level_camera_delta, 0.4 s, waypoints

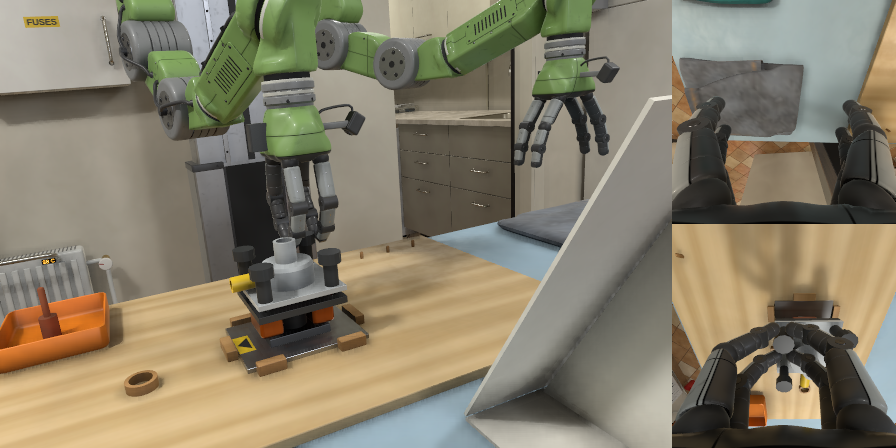R -53 157 586, 0 100 0, 42 0 -91, 6, tips 19 -12 146, 18 10 146, -18 10 146, -18 -10 146. L 366 127 836, 0 100 0, -91 0 -41, 126, tips 18 74 147, 18 -74 147, -18 -74 147, -18 74 147. Base. Camera 280, -2 25 97, 100 9 0

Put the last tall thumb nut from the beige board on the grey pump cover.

R500496501500390500505t500499500i500503501m500504501r500497500 L500500500 B500500500
